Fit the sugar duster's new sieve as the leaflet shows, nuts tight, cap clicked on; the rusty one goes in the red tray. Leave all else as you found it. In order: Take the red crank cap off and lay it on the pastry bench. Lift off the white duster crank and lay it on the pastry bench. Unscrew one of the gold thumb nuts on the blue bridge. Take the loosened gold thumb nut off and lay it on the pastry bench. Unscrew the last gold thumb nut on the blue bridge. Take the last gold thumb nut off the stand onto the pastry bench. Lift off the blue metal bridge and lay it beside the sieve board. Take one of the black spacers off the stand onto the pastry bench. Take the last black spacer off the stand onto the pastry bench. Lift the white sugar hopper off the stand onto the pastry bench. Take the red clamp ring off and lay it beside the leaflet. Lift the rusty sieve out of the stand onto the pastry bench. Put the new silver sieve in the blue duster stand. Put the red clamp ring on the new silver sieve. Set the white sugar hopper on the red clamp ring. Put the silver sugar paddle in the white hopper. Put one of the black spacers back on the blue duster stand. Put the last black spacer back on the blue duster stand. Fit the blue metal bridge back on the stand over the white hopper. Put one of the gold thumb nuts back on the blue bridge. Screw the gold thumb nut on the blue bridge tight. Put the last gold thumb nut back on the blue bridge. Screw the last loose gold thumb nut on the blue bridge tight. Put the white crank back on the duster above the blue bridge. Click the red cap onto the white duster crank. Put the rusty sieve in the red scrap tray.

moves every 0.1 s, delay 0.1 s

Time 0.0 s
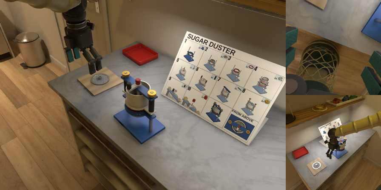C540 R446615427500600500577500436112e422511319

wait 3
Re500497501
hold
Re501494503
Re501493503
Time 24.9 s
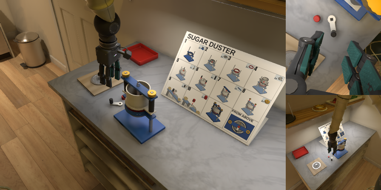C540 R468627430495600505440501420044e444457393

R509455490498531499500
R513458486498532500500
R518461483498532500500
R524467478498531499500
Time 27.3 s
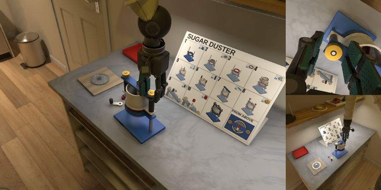C540 R507616391500600500418500558044e441457394

hold
R500500500500500500473
hold
hold
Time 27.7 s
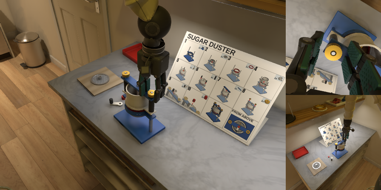C540 R507616391500600500418500558030e442458394

hold
R499499500
hold
R499499500500496500500
R499499500500476500490
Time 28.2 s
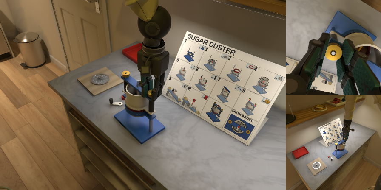C540 R507616391500600500418500558024e442457394

R499499500500453500500e526485468
R499499500500442500500
R500499500501441500500
R500498500501442501500
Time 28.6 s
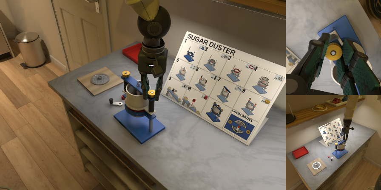C540 R507616391500600500400500494024e453452381

R500497500500443500500
R500497500500443500500
R500497500500443501500
R500497500500443501500
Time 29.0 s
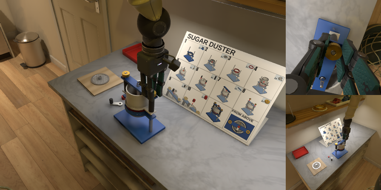C540 R507616391501600500441500420024e463449368

R500497500500443501500e524497467
R500497500500443501500
R500496500500444500500
R500497500500443500500
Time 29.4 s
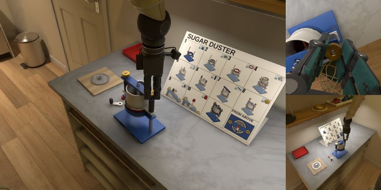C540 R507616391500600500522500403024e472449355

R500497500500443500500
R500496500500444500500
R500496500500443500500e527507463
R500496500500443500500e529510460
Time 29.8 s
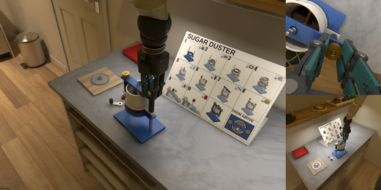C540 R507616391500600500589500454024e483451341

R500496500500443500500e529513460
R500496500500443500500e529517459
R500496500500443500500e530520458
R499496500500443500500e530523457
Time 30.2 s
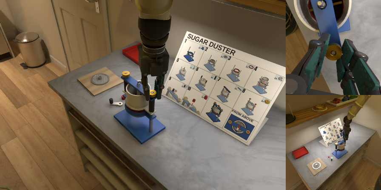C540 R507616391500600500596500528024e492456329

R499497500500443500500e529526459
R499497500500443500500
R499496500501444500500e525528464
R499497500500445500500e523529467
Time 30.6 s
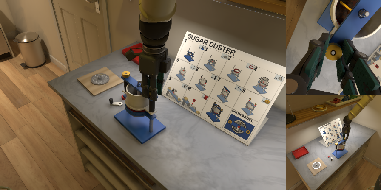C540 R508616391500600500531500595024e507471309

R499497500500447500500
R499497500500449500500e510515483
R498497500500450500500e503504494
R498497501500451500500e500500497
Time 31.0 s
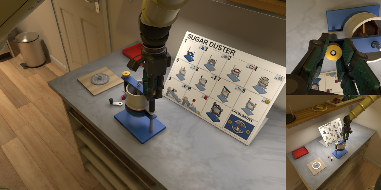C540 R508616391501600500453500588024e512478302

R498497501500451500500e499499499
R499497501500456501500e499499499
R499497501500475500500
R499497501500492500500
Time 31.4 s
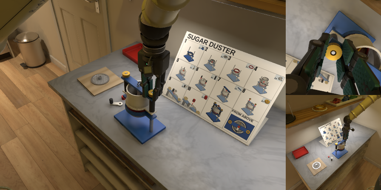C540 R508616391500600500411500545024e512478302

hold
hold
R498497501500501500516
hold
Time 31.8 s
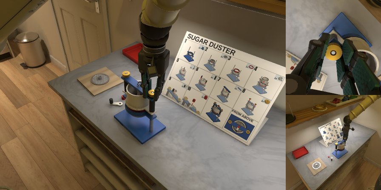C540 R508616391500600500408500538024e512478302

hold
R499499499
R499500499500507500500
R499500500500527500500
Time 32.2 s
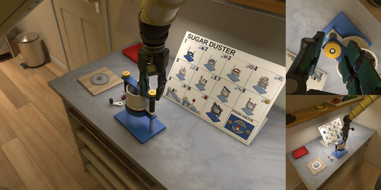C540 R508615391500600500408500540040e511477302

R499500500500546500500e485478520
R499499500500555500500
R498499500500557500500
R499499500500557500500
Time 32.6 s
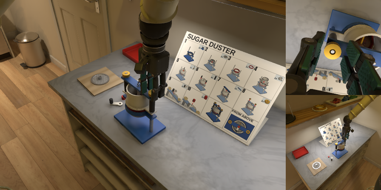C540 R507615391500600500455500589040e503466314

R499500500500557500500
R499500500500557500500e473477534
R499499500500557500500
R500499499500557500500
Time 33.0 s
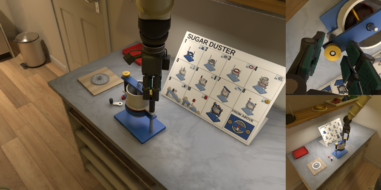C540 R507616391500600500528500596040e494458326

R500499500500557500500
R499500500500557500500
R500500500500557500500
R500500500500557500500
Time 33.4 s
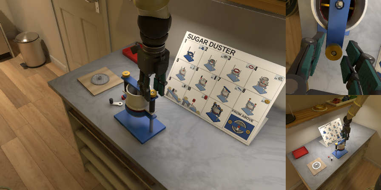C540 R507616391500600500592500540040e482451342

R500499500500556500500
R500499500500556500500
R499500500500557500500
R500500500500557500500
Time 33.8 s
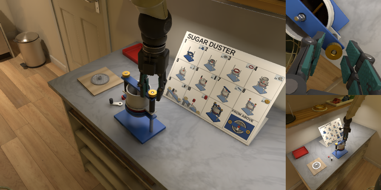C540 R507616391500600500585500447040e469449358

R500500501500556500500
R500500500500557500500
R499500500500557500500
R499500500500556500500
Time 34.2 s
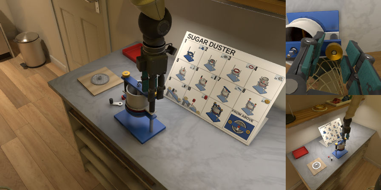C540 R508616391500600500514500401040e460449371

R499500500500556500500
R500500500500557500500
R500500500500557500500
R499500500500557500500
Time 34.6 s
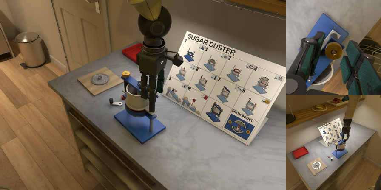C540 R508616391500600500433500425040e449453385

R499500500500556500500
R500500500500557500500
R500500500500557500500
R499500500500557500500
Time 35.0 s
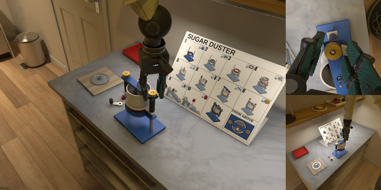C540 R508616391500600500400500491040e440459397

R499500500500551500500
R500500500500530500500
R500500499500510500500
hold
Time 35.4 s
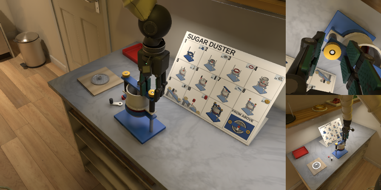C540 R507616392500600500418500557040e430468409

hold
hold
hold
R499499501
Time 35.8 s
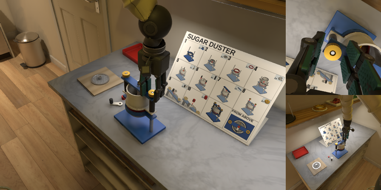C540 R507616391500600500419500558040e430468409

hold
hold
R499500500500500500477
hold
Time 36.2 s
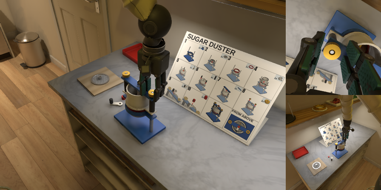C540 R507616392500600500418500558040e430468409

hold
hold
hold
R498498501500485500500
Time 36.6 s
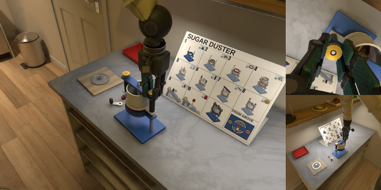C540 R508616391500600500419500558024e430468409

R498497501500461500490
R498497500500447500500
R498497500500443500500
R498497501501442500500
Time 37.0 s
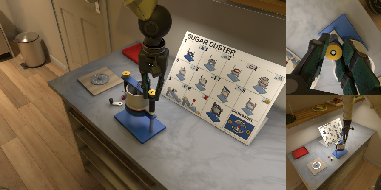C540 R508616391500600500400500503024e439459398

R498497501501442501500
R498497501500441501500
R498497501500442501500
R498497501501442501500
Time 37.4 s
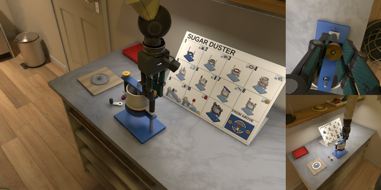C540 R508616391501600499433500426024e451452382

R498497501501442501500
R498497501500442501500
R498497501500442501500
R498497501500442501500
